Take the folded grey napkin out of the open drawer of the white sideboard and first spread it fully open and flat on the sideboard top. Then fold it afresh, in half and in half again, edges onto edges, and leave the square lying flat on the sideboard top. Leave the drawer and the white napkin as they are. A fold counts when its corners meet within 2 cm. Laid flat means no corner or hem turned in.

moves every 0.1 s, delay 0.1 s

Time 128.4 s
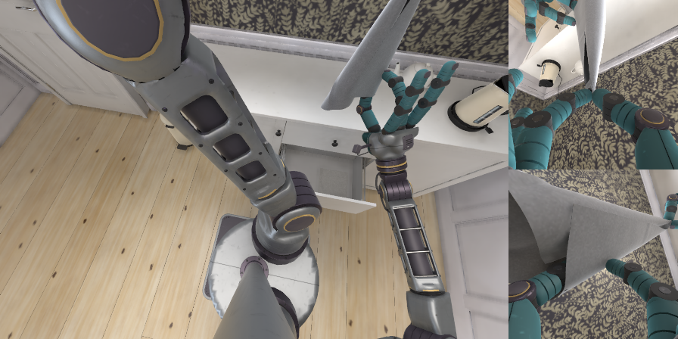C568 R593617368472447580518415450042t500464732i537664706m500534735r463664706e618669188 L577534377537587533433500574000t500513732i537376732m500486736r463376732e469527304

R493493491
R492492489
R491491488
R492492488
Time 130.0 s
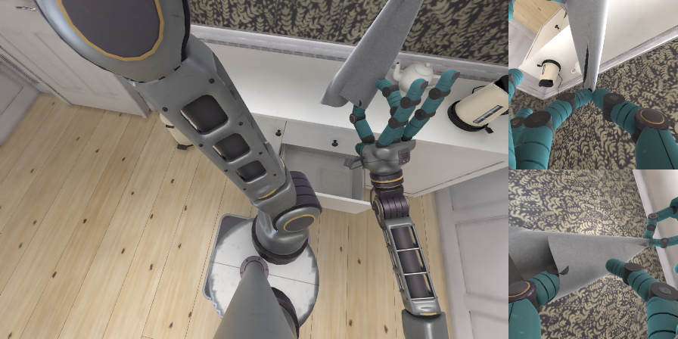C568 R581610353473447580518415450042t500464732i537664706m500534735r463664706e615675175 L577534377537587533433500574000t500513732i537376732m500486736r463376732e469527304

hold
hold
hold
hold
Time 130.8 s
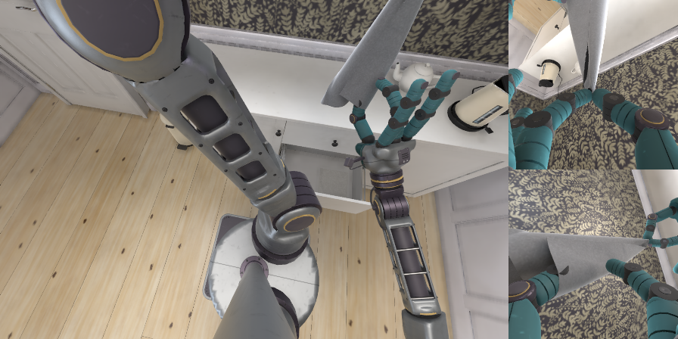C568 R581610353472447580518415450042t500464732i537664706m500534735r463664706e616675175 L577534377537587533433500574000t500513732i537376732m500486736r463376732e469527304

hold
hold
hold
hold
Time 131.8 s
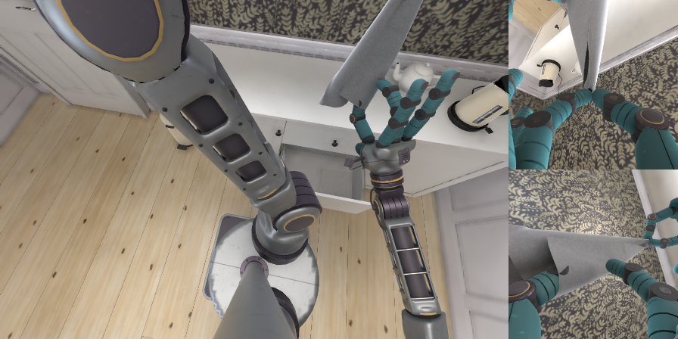C568 R581610353472447580518415450042t500464732i537664706m500534735r463664706e616675175 L577534377537587533433500574000t500513732i537376732m500486736r463376732e469527304

hold
hold
hold
hold
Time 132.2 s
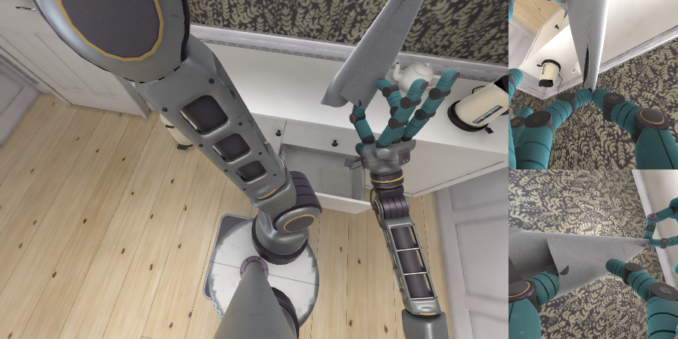C568 R581610353472447580518415450042t500464732i537664706m500534735r463664706e616675175 L577534377537587533433500574000t500513732i537376732m500486736r463376732e469527304

hold
hold
hold
hold
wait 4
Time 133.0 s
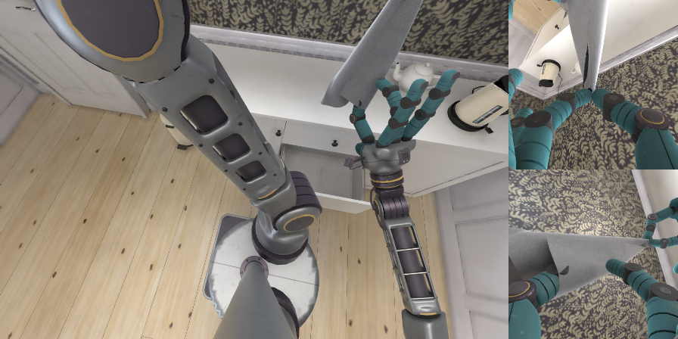C568 R581610353472447580518415450042t500464732i537664706m500534735r463664706e616675175 L577534377537587533433500574000t500513732i537376732m500486736r463376732e469527304

hold
hold
hold
hold
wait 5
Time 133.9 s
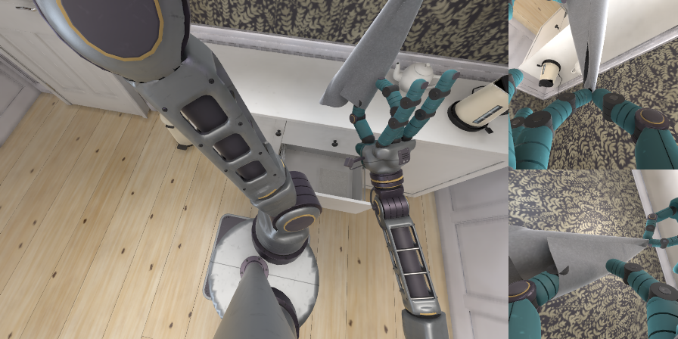C568 R581610353472447580518415450042t500464732i537664706m500534735r463664706e616675175 L577534377537587533433500574000t500513732i537376732m500486736r463376732e469527304

hold
hold
hold
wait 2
R495498498
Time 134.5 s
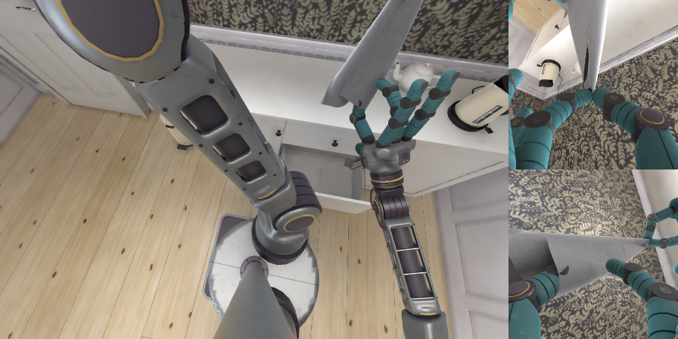C568 R581610353472447580518415450042t500464732i537664706m500534735r463664706e616675175 L577534377537587533433500574000t500513732i537376732m500486736r463376732e469527304

R492498497
R488498497
R485499497
R483499496
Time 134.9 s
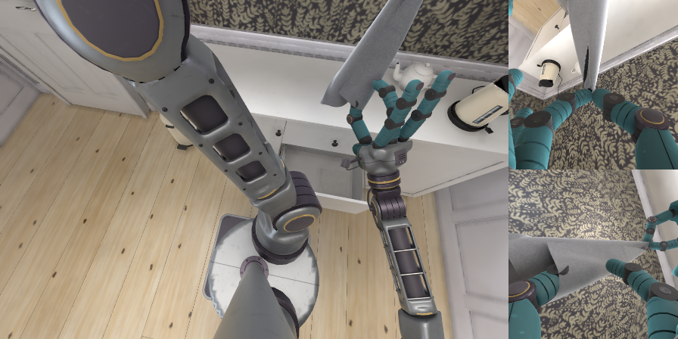C568 R578610353472447580518415450042t500464732i537664706m500534735r463664706e615677175 L577534377537587533433500574000t500513732i537376732m500486736r463376732e469527304

R484498496
R487498496
R490499497
R492499497
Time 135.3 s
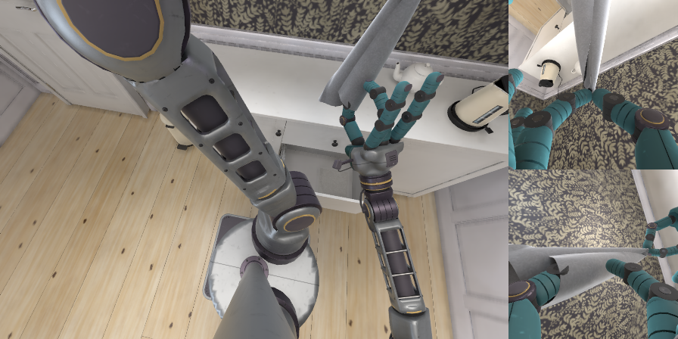C568 R572610352473447580518415450042t500464732i537664706m500534735r463664706e612684176 L577534377537587533433500574000t500513732i537376732m500486736r463376732e469527304

R493498498
hold
hold
hold
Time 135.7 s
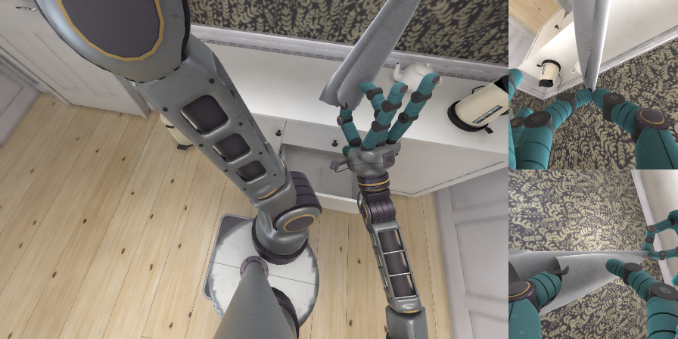C568 R571610351472447580518415450042t500464732i537664706m500534735r463664706e611686176 L577534377537587533433500574000t500513732i537376732m500486736r463376732e469527304

hold
hold
hold
hold
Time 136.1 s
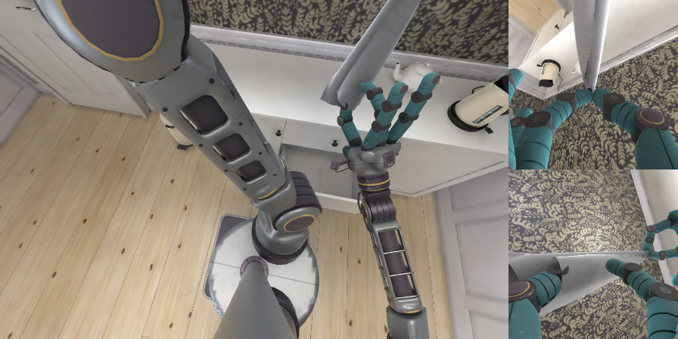C568 R571610351472447580518415450042t500464732i537664706m500534735r463664706e611685176 L577534377537587533433500574000t500513732i537376732m500486736r463376732e469527304

hold
hold
hold
hold
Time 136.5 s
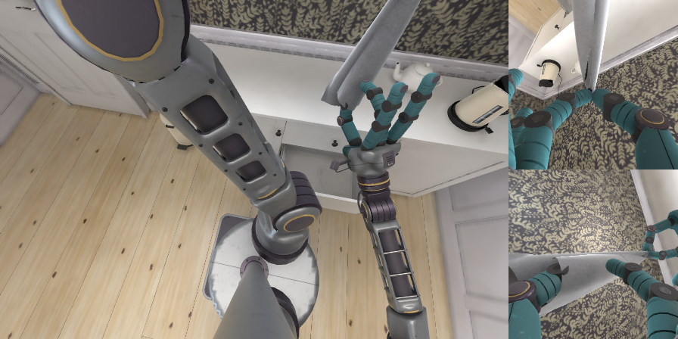C568 R571610351472447580518415450042t500464732i537664706m500534735r463664706e611685176 L577534377537587533433500574000t500513732i537376732m500486736r463376732e469527304

hold
hold
hold
hold
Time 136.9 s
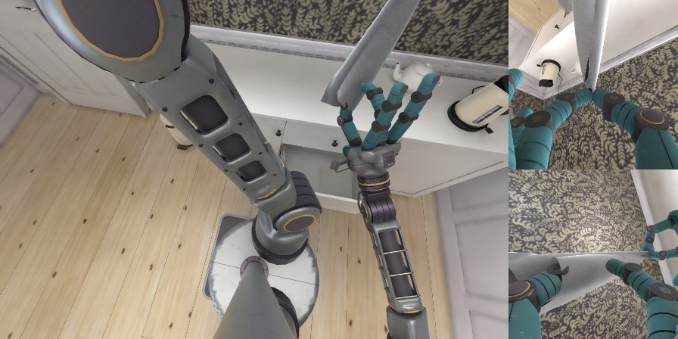C568 R571610351472447580518415450042t500464732i537664706m500534735r463664706e611685176 L577534377537587533433500574000t500513732i537376732m500486736r463376732e469527304

hold
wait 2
L500498500
L501499502
L503500504
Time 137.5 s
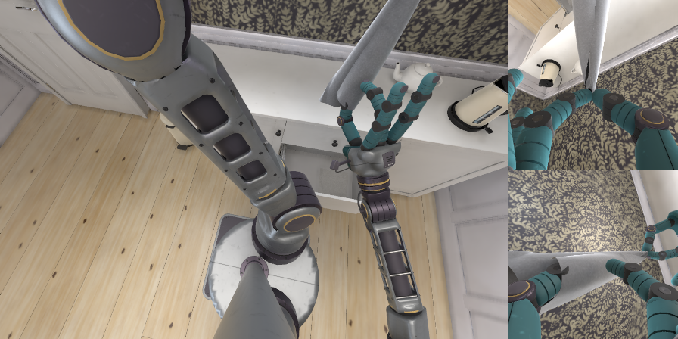C568 R571610351472447580518415450042t500464732i537664706m500534735r463664706e611685176 L577534377537587533433500574000t500513732i537376732m500486736r463376732e469527304

L504501505
L505500505
L505500505
L504500504
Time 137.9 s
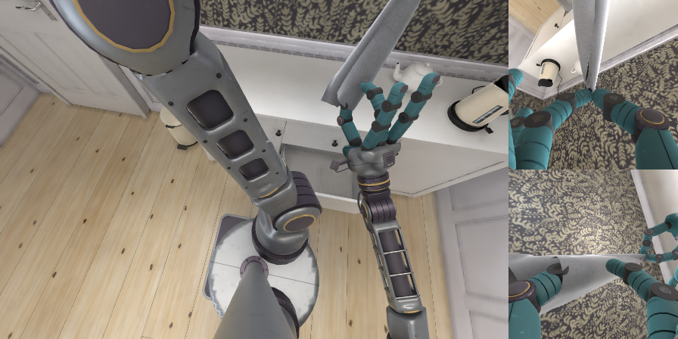C568 R571610351472447580518415450042t500464732i537664706m500534735r463664706e611685176 L580535380537587533433500574000t500513732i537376732m500486736r463376732e471526306

L503500503501499499500
L501499502
hold
L499498499
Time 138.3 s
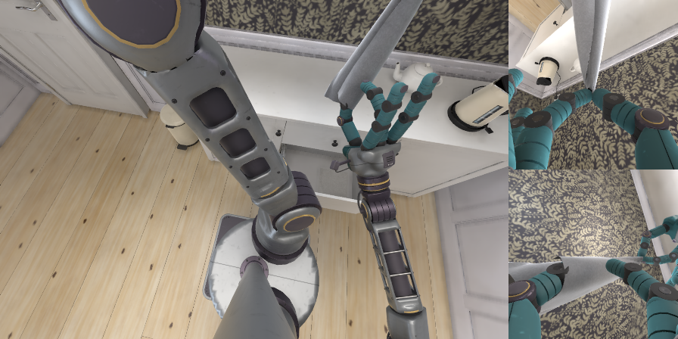C568 R571610351472447580518415450042t500464732i537664706m500534735r463664706e611685176 L582536382537587534432500574000t500513732i537376732m500486736r463376732e472526306

hold
hold
hold
L497498499
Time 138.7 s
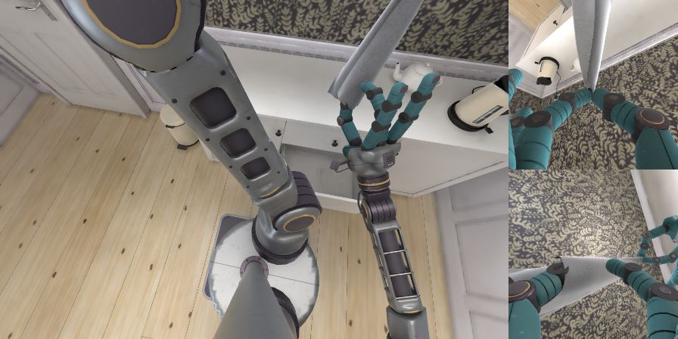C568 R571610351472447580518415450042t500464732i537664706m500534735r463664706e611685176 L582536382537586534432500574000t500513732i537376732m500486736r463376732e472526306

hold
hold
hold
hold
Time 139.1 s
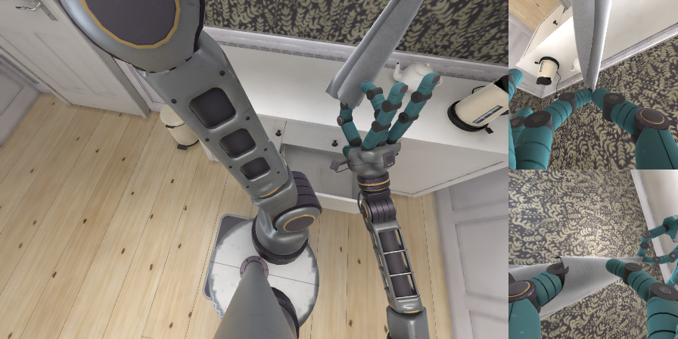C568 R571610351472447580518415450042t500464732i537664706m500534735r463664706e611685176 L582536382537586534432500574000t500513732i537376732m500486736r463376732e472526306

hold
hold
hold
hold
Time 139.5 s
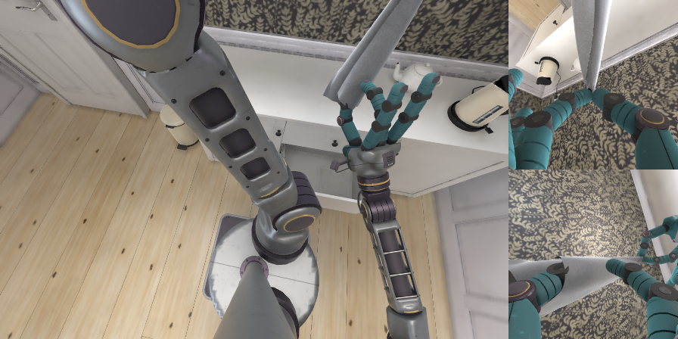C568 R571610351472447580518415450042t500464732i537664706m500534735r463664706e611685176 L582536382537586534432500574000t500513732i537376732m500486736r463376732e472526306

hold
hold
hold
hold
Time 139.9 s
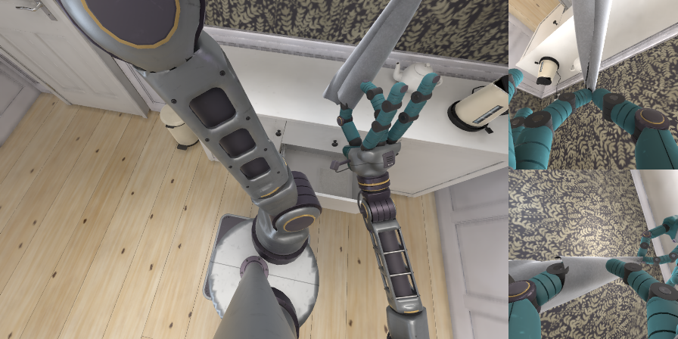C568 R571610351472447580518415450042t500464732i537664706m500534735r463664706e611685176 L582536382537586534432500574000t500513732i537376732m500486736r463376732e472526306

hold
Rt500504500m500497500
Rt500506500m500495500
Rm500495500
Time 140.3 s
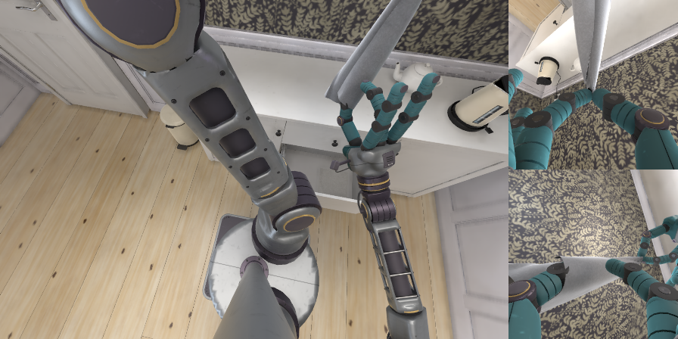C568 R571610351472447580518415450039t500465732i537664706m500532735r463664706e611685176 L582536382537586534432500574000t500513732i537376732m500486736r463376732e472526306

Rt500506500m500495500
Rt500506500m500495500
Rt500506500m500495500
Rt500505500m500495500
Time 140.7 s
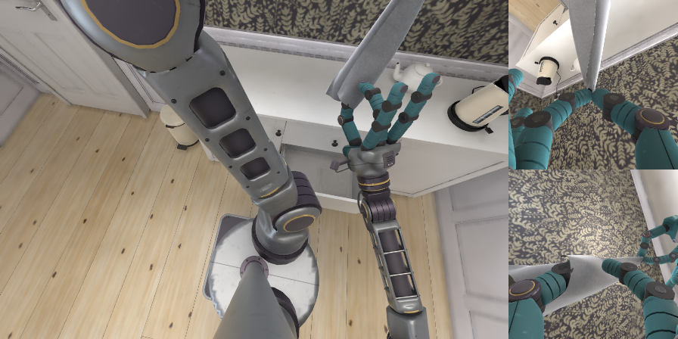C568 R571610351472447580518415450026t500472732i537664706m500526735r463664706e611685176 L582536382537586534432500574000t500513732i537376732m500486736r463376732e472526306

Rt500505500m500495500
Rt500505500m500495500
Rt500505500m500495500
Rt500505500m500495500
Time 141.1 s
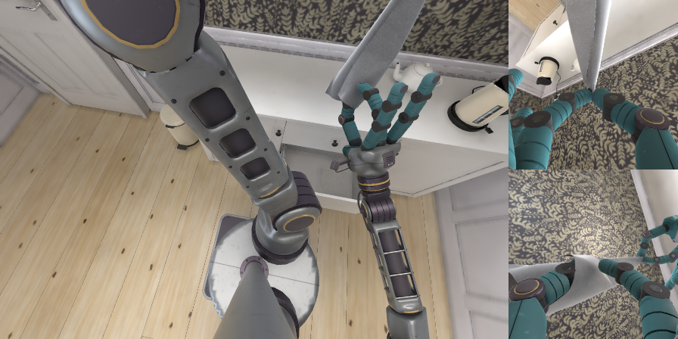C568 R571610351472447580518415450014t500478732i537664706m500520735r463664706e611685176 L582536382537586534432500574000t500513732i537376732m500486736r463376732e472526306

Rt500505500m500495500
Rt500505500m500495500
Rt500505500m500495500
Rt500505500m500495500
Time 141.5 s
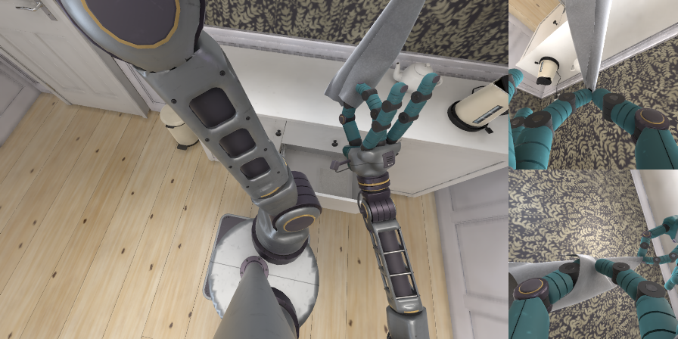C568 R571610351472447580518415450002t500484732i537664706m500514735r463664706e611685176 L582536382537586534432500574000t500513732i537376732m500486736r463376732e472526306

Rt500505500m500495500
Rt500506499m500494499
Rt500503499m500497499
Rt500508496i500496504m500488495r500496504
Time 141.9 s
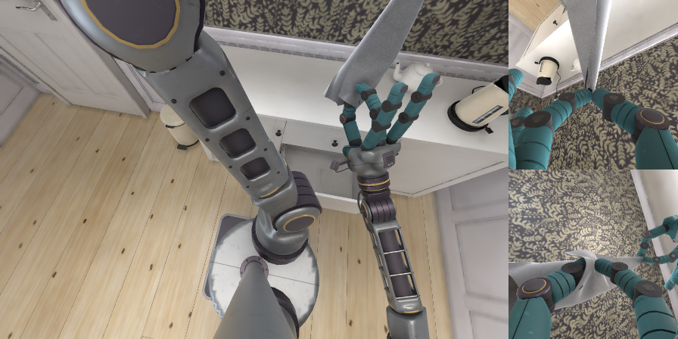C568 R571610351472447580518415450000t500486733i537664706m500514736r463664706e611685176 L582536382537586534432500574000t500513732i537376732m500486736r463376732e472526306

Rt500513494i500490508m500481491r500490508
Rt500516493i500490508m500476489r500490508
R498499500i500490508r500490508
R498500500i500490507r500490507
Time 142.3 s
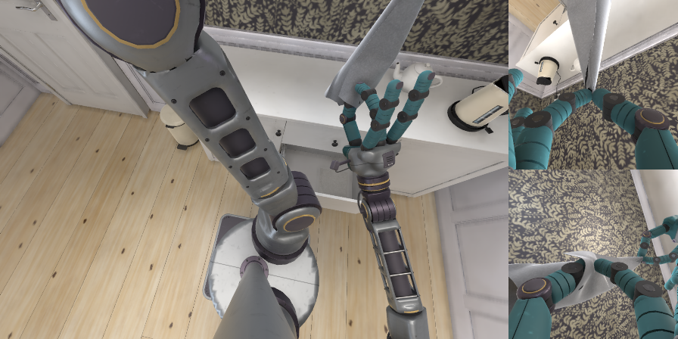C568 R571610351472447580518415450000t500487733i537655714m500513736r463655714e611685176 L582536382537586534432500574000t500513732i537376732m500486736r463376732e472526306

R498501500i500490507r500490507
R498500500i500489507r500489507
R498500500i500489507r500489507
R498500500i500489506r500489506
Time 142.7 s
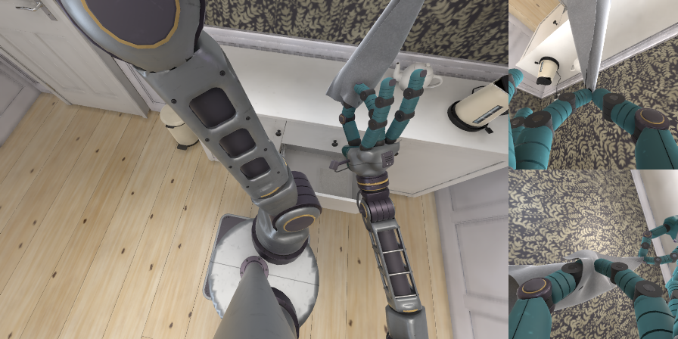C568 R570611352472447580518415450000t500487733i537643723m500513736r463643723e611686176 L582536382537586534432500574000t500513732i537376732m500486736r463376732e472526306

R498500500i500489506r500489506
R498500500i500489505r500489506
R498500500i500490505r500490505
R498500500
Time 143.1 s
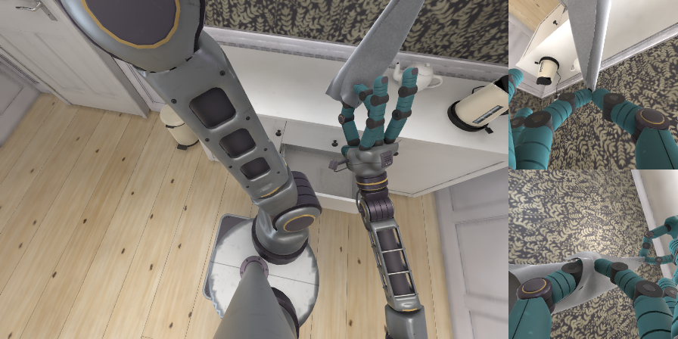C568 R570611352472447580518415450000t500487733i537629730m500513736r463629730e611686177 L582536382537586534432500574000t500513732i537376732m500486736r463376732e472526306

R498500500
R498500500
hold
R498499500
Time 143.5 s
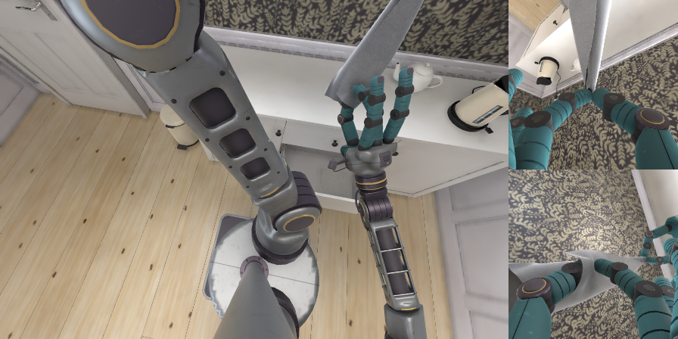C568 R570612353472447580518415450000t500487733i537624732m500513736r463624732e611686177 L582536382537586534432500574000t500513732i537376732m500486736r463376732e472526306

hold
hold
hold
hold
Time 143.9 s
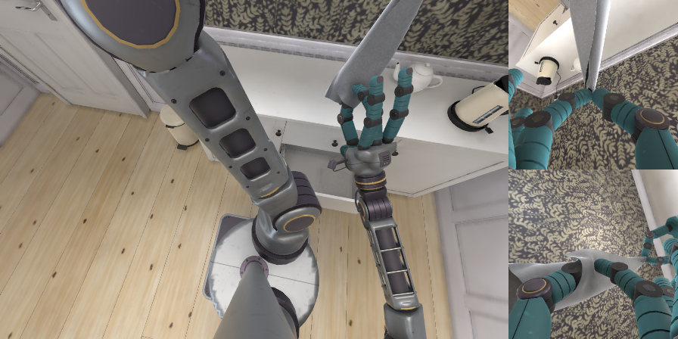C568 R570612353472447580518415450000t500487733i537624732m500513736r463624732e610687177 L582536382537586534432500574000t500513732i537376732m500486736r463376732e472526306

hold
hold
hold
hold
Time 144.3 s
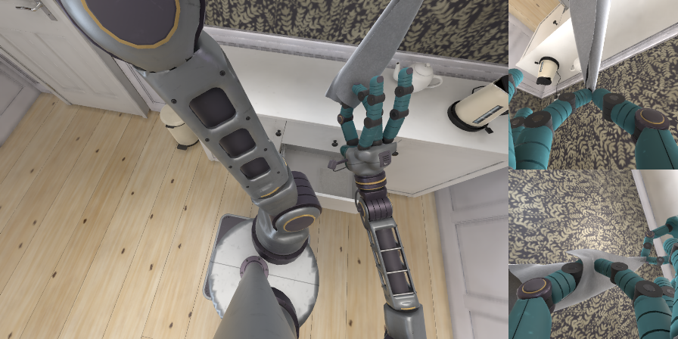C568 R570612353472447580518415450000t500487733i537624732m500513735r463624732e610687177 L582536382537586534432500574000t500513732i537376732m500486736r463376732e472526306

hold
hold
hold
hold
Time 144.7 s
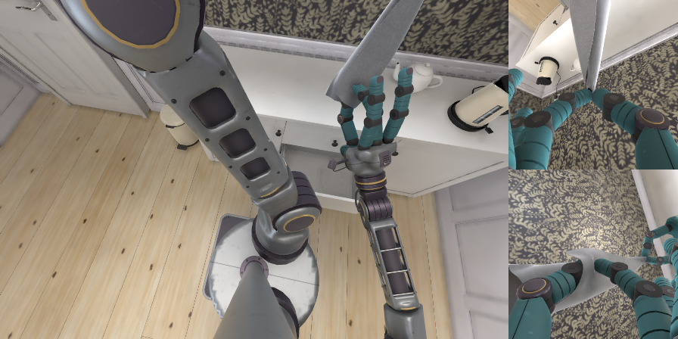C568 R570612353472447580518415450000t500487733i537624732m500513735r463624732e610687177 L582536382537586534432500574000t500513732i537376732m500486736r463376732e472526306

hold
hold
hold
hold
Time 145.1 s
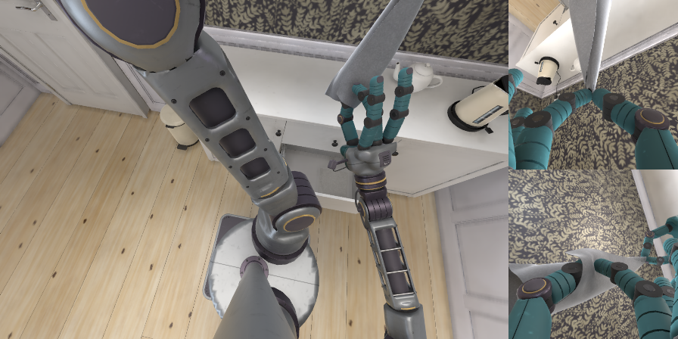C568 R570612353472447580518415450000t500487733i537624732m500513735r463624732e610687177 L582536382537586534432500574000t500513732i537376732m500486736r463376732e472526306

hold
hold
hold
hold
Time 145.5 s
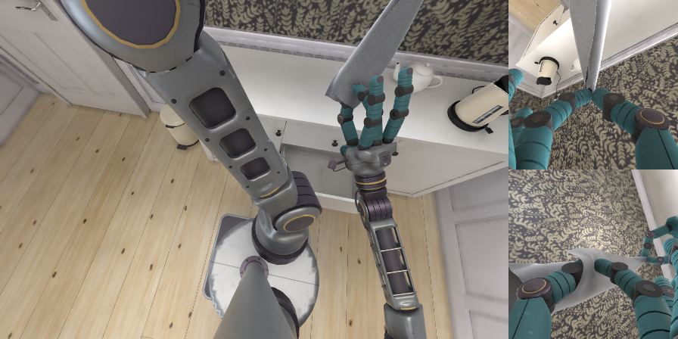C568 R570612353472447580518415450000t500487733i537624732m500513735r463624732e610687177 L582536382537586534432500574000t500513732i537376732m500486736r463376732e472526306

hold
hold
hold
hold
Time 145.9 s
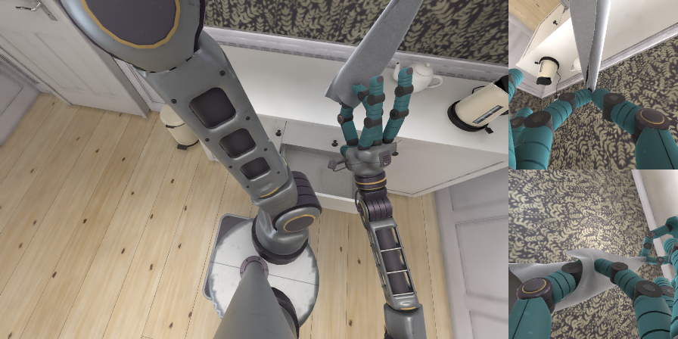C568 R570612353472447580518415450000t500487733i537624732m500513735r463624732e610687177 L582536382537586534432500574000t500513732i537376732m500486736r463376732e472526306

hold
hold
hold
hold
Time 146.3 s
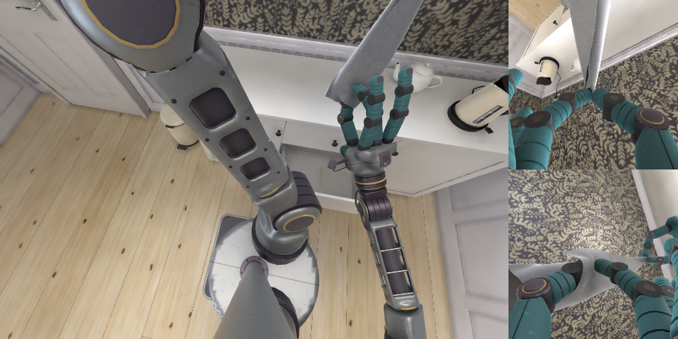C568 R570612353472447580518415450000t500487733i537624732m500513735r463624732e610687177 L582536382537586534432500574000t500513732i537376732m500486736r463376732e472526306

hold
hold
hold
hold
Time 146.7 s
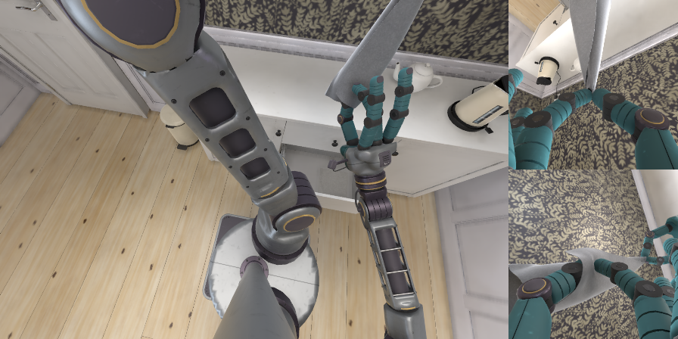C568 R570612353472447580518415450000t500487733i537624732m500513735r463624732e610687177 L582536382537586534432500574000t500513732i537376732m500486736r463376732e472526306

hold
hold
hold
hold
hold
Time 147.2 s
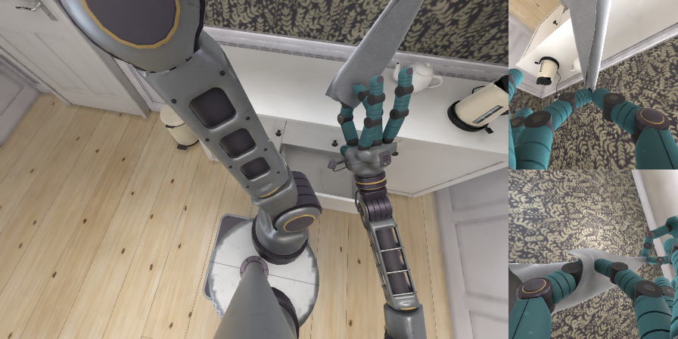C568 R570612353472447580518415450000t500487733i537624732m500513735r463624732e610687177 L582536382537586534432500574000t500513732i537376732m500486736r463376732e472526306

hold
hold
hold
hold
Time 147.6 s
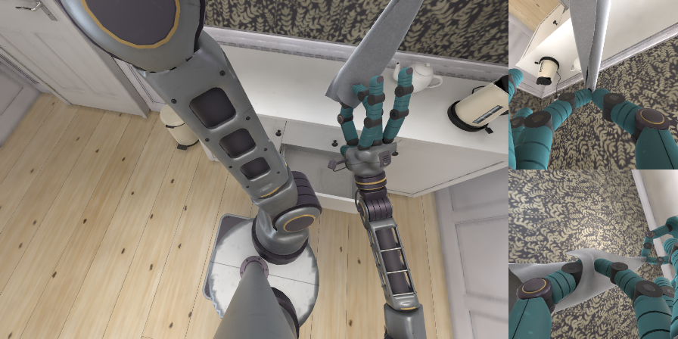C568 R570612353472447580518415450000t500487733i537624732m500513735r463624732e610687177 L582536382537586534432500574000t500513732i537376732m500486736r463376732e472526306

hold
hold
hold
hold
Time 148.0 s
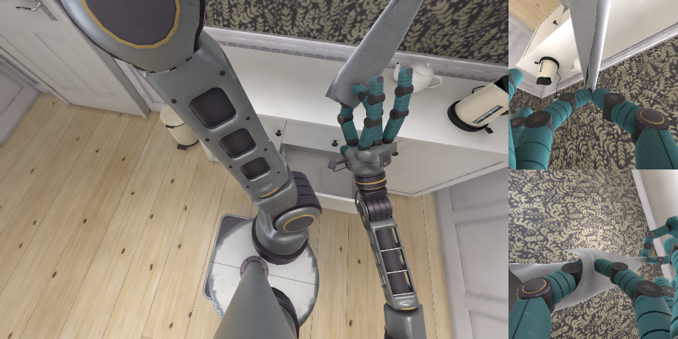C568 R570612353472447580518415450000t500487733i537624732m500513735r463624732e610687177 L582536382537586534432500574000t500513732i537376732m500486736r463376732e472526306

hold
hold
hold
hold
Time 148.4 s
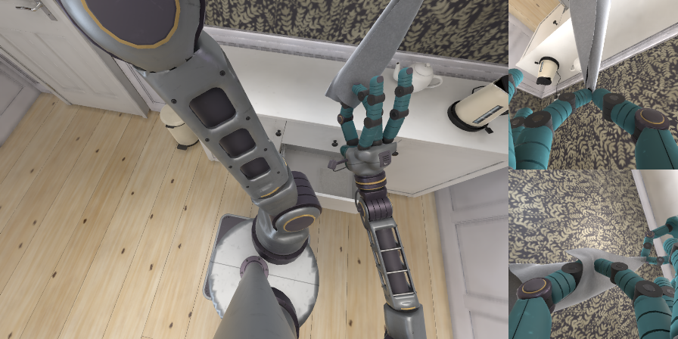C568 R570612353472447580518415450000t500487733i537624732m500513735r463624732e610687177 L582536382537586534432500574000t500513732i537376732m500486736r463376732e472526306

hold
hold
hold
hold
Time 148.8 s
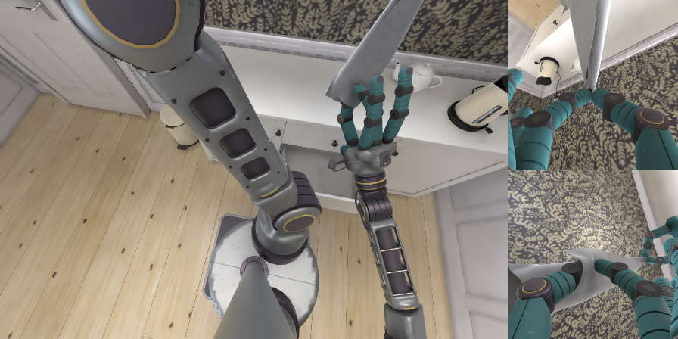C568 R570612353472447580518415450000t500487733i537624732m500513735r463624732e610687177 L582536382537586534432500574000t500513732i537376732m500486736r463376732e472526306

hold
hold
hold
hold
hold
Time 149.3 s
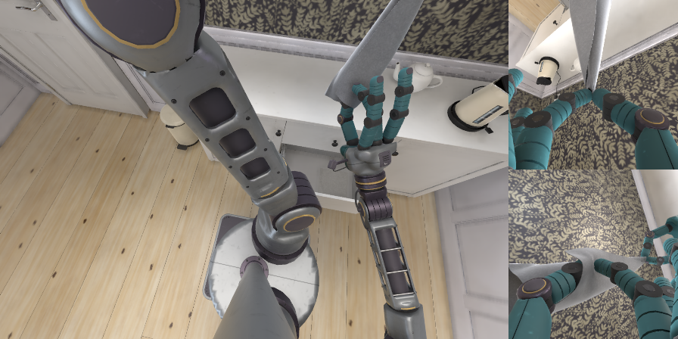C568 R570612353472447580518415450000t500487733i537624732m500513735r463624732e610687177 L582536382537586534432500574000t500513732i537376732m500486736r463376732e472526306

hold
hold
hold
hold
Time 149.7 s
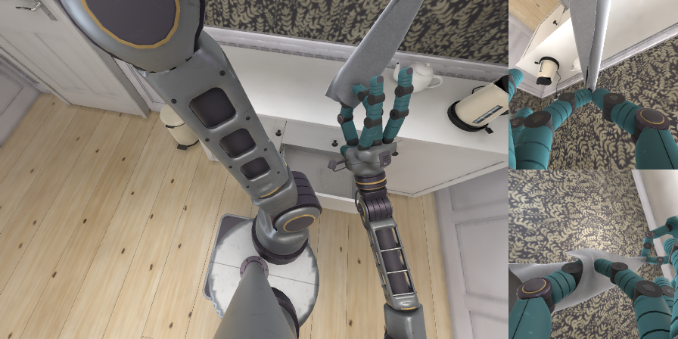C568 R570612353472447580518415450000t500487733i537624732m500513735r463624732e610687177 L582536382537586534432500574000t500513732i537376732m500486736r463376732e472526306

hold
hold
hold
hold
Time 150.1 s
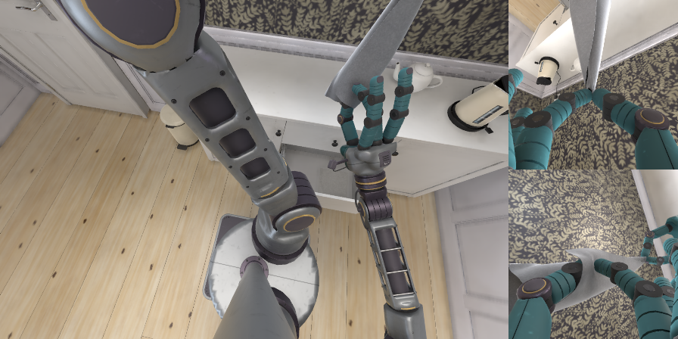C568 R570612353472447580518415450000t500487733i537624732m500513735r463624732e610687177 L582536382537586534432500574000t500513732i537376732m500486736r463376732e472526306

hold
hold
hold
hold
